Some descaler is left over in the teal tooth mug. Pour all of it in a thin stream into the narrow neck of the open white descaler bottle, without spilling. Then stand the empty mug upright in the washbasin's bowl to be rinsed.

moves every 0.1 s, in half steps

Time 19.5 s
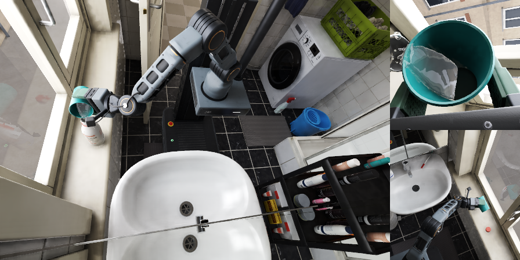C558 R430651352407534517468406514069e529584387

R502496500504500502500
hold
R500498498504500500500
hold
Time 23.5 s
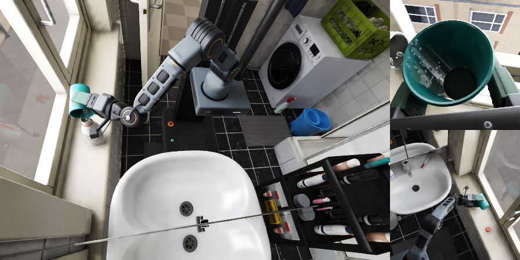C558 R431647349405515526479404479069e528588382

R502490492524500507500
R504492490524500509500
R504492490524500509500
R504492490524500507500
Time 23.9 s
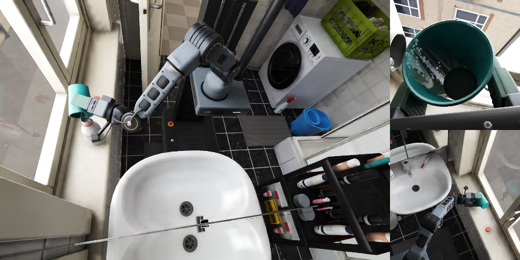C558 R432645347404505528484409463069e527590380

R504492490522500507500
R504494492518500507500
R502496492516500505500
hold
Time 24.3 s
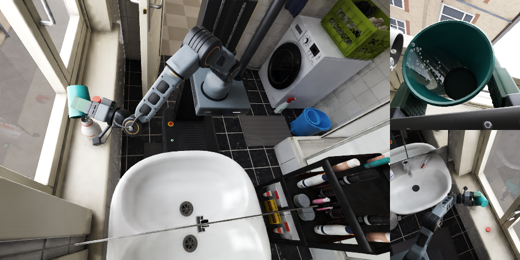C558 R433644345404497528488414450069e527592378

hold
hold
R500500504492500498500
R498502508484500495500
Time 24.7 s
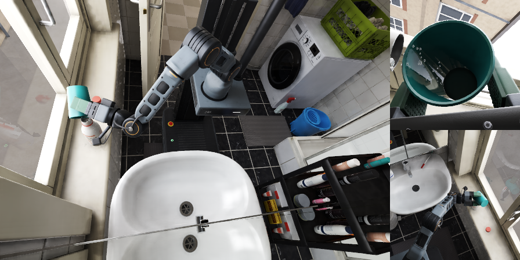C558 R433644345404498528488414451069e527592378

R497502516472500491500
R497502520461500488500
R497502528451500484500
R500502534445502483500
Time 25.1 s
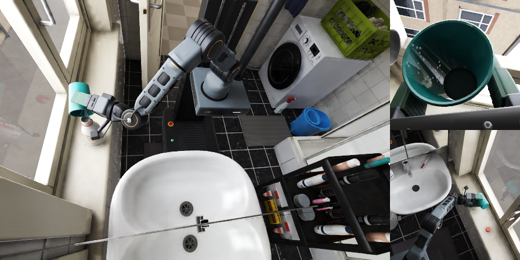C558 R432644349404512527480405474069e529587383

R502502540443502483500
R506500538443502483500
R513500521443502483500
R522502503441502483500
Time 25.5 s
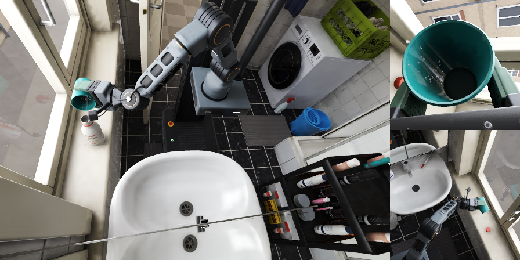C558 R433645356408534518469406515069e533579391

R529504485443500483500
R535504472443498483500
R540504460441500483500
R544504454441500483500
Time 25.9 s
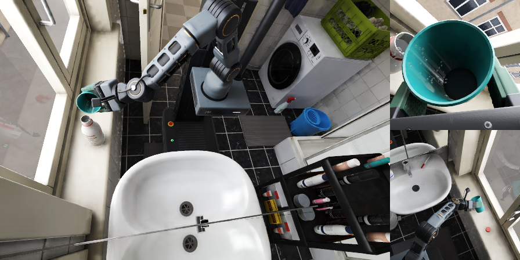C558 R440645350413549501459425551069e538575396

R550504448443500483500
R555504441443500485500
R563506429443500483500
R568504421443500483500
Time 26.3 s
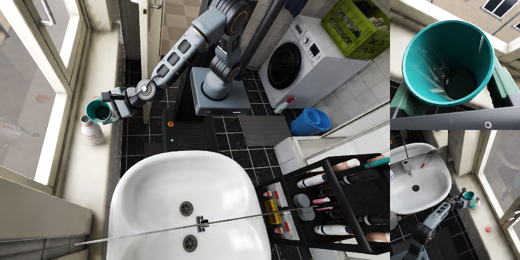C558 R452646338419554479452457576069e543572397

R580504410443500485500
R589506402447500487500
R593506397459498488500
R595508395470496491500
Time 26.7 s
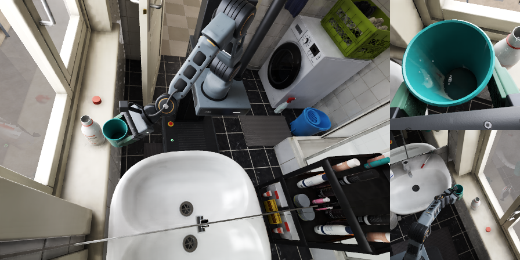C558 R469648318424551460449492586069e548572393

R595506395484488495500
R597508397494482496500
R601506399498476498500
R605510403500472500500
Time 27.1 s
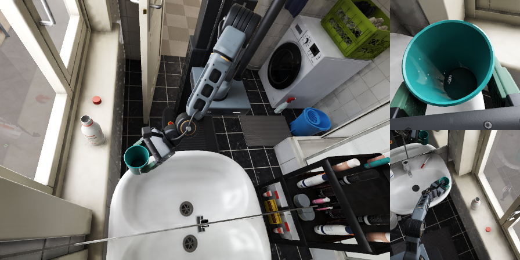C558 R489649297431550448440500580069e553574385

R608510407500470500500
R608516411500470500500
R604534417500472500500
R595560427500474500500
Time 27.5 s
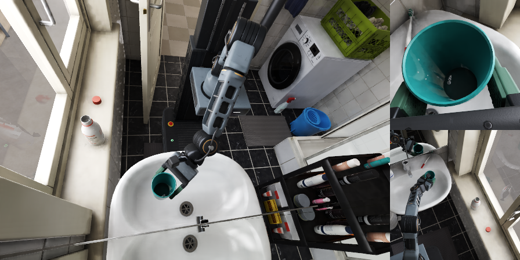C558 R512653278443550435425500566069e558578377

R566592449498480500500
R537612468498488500500
R513612485500494500500
R504598494
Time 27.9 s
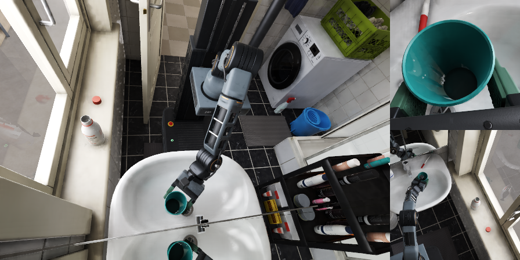C558 R521674270449550430419500559069e558589364

R500576500
R500562500
R500548500
R500538500
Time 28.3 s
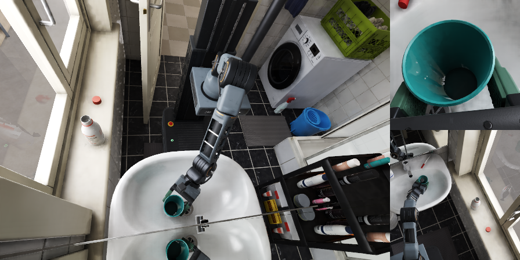C558 R521688270449550430419500559069e557597358

R500522502
hold
R500500500500498500500
hold
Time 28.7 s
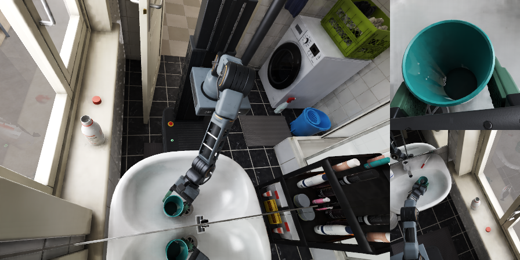C558 R521691270449550430419500558069e556599357

hold
hold
R500504502
R500510500
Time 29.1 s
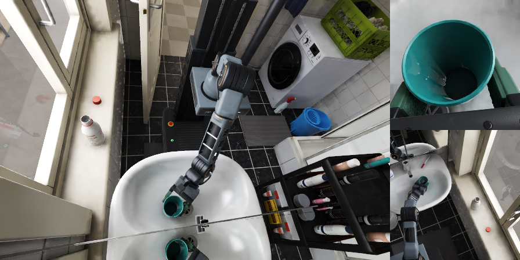C558 R521691270450550429418500558069e556599357

R500512500
R500512500
R500512500
R500512500
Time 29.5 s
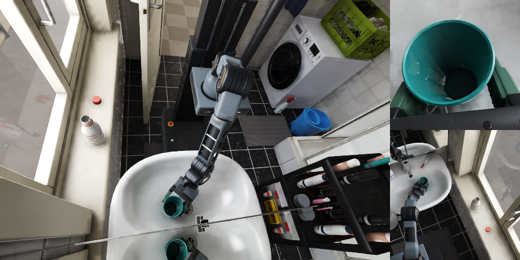C558 R521694270450550429418500558069e556601356

R500500500
hold
hold
hold
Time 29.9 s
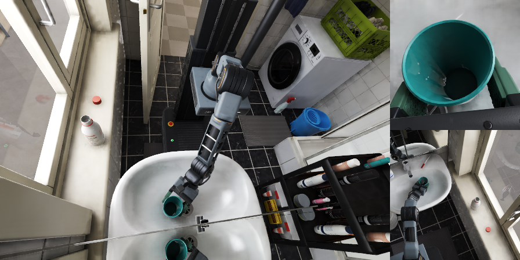C558 R521694270450550429418500558069e556601356

hold
hold
R500500500500500500525
hold
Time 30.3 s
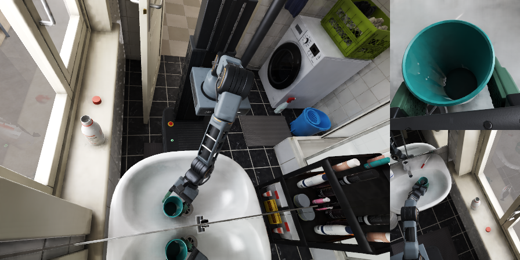C558 R521694270450550429418500558069e556601356

hold
hold
hold
hold
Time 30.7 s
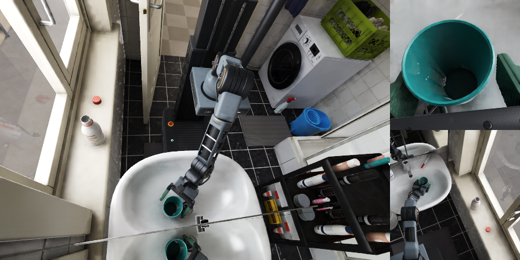C558 R521694270450550429418500558094e556601356

hold
R502488504
R506468510
R509442514
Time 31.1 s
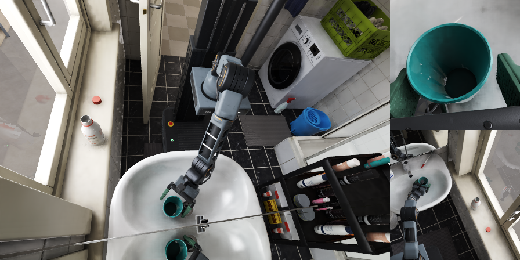C558 R522691271450550429418500558094e557599357

R511418515
R511406515
R511400515
R509402512
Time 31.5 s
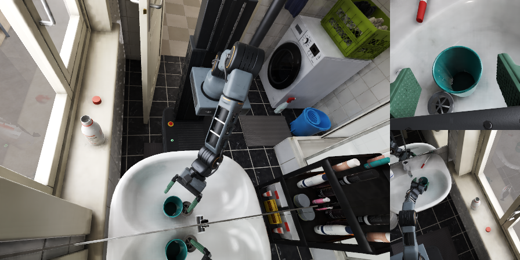C558 R524672274450550429418500558094e559586367

R506402510
R506416508
R504440508
R502468504
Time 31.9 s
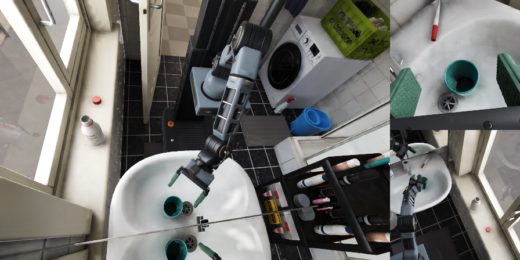C558 R526655276450550429418500558094e562578377

hold
R500498500
hold
hold
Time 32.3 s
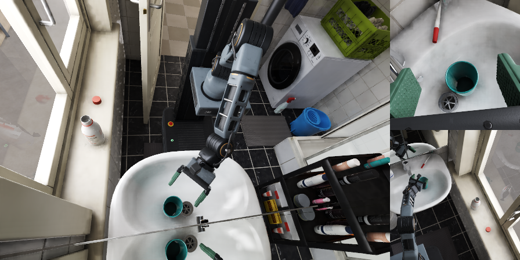C558 R526654276450550429418500558094e562577378

hold
hold
hold
hold
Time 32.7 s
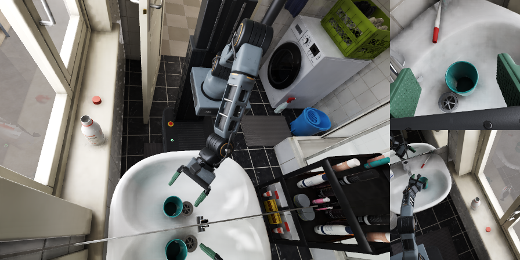C558 R526654276450550429418500558094e562577378

hold
hold
hold
hold
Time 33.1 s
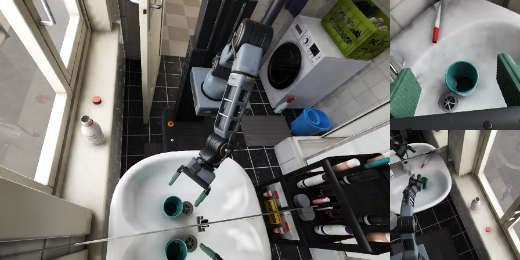C558 R526654276450550429418500558094e562577378

hold
hold
hold
hold
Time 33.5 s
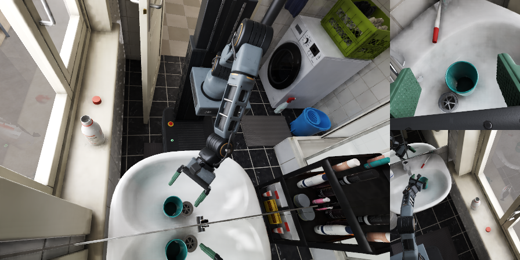C558 R526654276450550429418500558094e562577378

done
